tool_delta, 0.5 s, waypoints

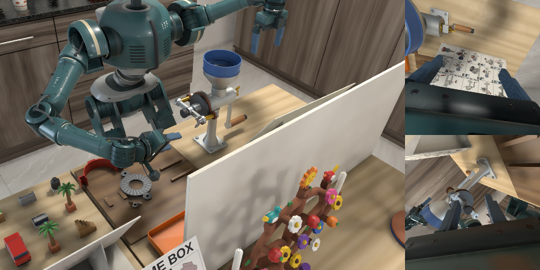R -43 734 890, 59 35 73, -55 83 4, 48. L 259 533 1193, 0 100 0, 77 0 64, 110. Base. Camera 1682, 4 62 78, 100 -7 0

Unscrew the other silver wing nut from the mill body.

R487466540539487576500 L500500500 B500500500
